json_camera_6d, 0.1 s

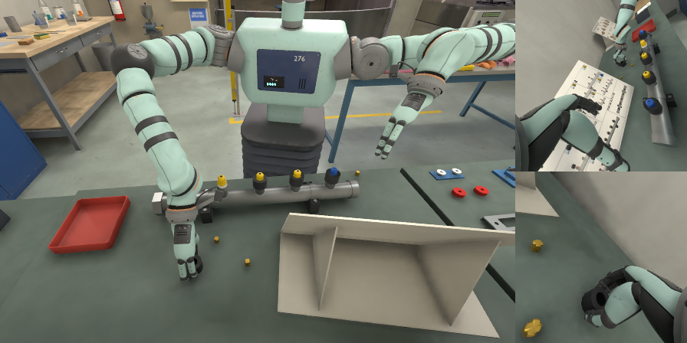R -148 213 535, 0 76 65, 3 65 -76, 31, tips 12 17 105, 20 61 105, 5 61 105. L 301 -64 531, 0 76 65, 65 -49 58, 81, tips 13 10 103, 20 -89 104, 5 -89 105. Base. Camera 528, 0 -76 -65
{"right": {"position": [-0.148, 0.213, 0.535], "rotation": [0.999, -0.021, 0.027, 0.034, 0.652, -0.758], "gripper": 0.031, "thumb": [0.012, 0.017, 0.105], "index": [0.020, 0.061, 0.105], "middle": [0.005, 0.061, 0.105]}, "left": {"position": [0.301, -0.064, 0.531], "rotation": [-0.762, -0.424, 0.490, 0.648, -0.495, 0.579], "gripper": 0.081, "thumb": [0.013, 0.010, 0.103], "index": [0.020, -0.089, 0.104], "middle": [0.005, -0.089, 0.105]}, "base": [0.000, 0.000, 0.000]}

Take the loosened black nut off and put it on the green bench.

{"right": {"position": [-0.148, 0.213, 0.535], "rotation": [0.999, -0.024, 0.031, 0.039, 0.652, -0.757], "gripper": 0.017, "thumb": [0.012, 0.018, 0.105], "index": [0.020, 0.061, 0.105], "middle": [0.005, 0.061, 0.105]}, "left": {"position": [0.301, -0.064, 0.531], "rotation": [-0.762, -0.423, 0.491, 0.648, -0.495, 0.579], "gripper": 0.081, "thumb": [0.013, 0.010, 0.103], "index": [0.020, -0.089, 0.104], "middle": [0.005, -0.090, 0.105]}, "base": [0.000, 0.000, 0.000]}
